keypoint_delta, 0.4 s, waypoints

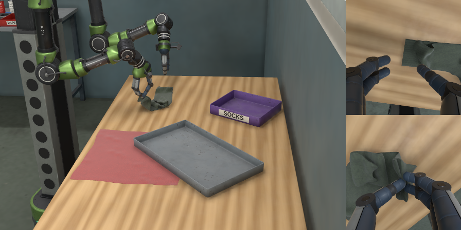R -159 802 1928, -1 100 0, -82 -1 -58, 0, tips 0 -5 143, 12 8 145, -12 8 145. L -63 777 2183, 0 100 0, -3 0 -100, 45, tips 0 32 146, 12 -30 147, -12 -30 147. Base. Camera 877, -1 43 90, 100 3 0

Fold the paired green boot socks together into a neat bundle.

R566515549503499503498499494t500507496i500493497m500494498 L500500500t500499500i500500500m500499500
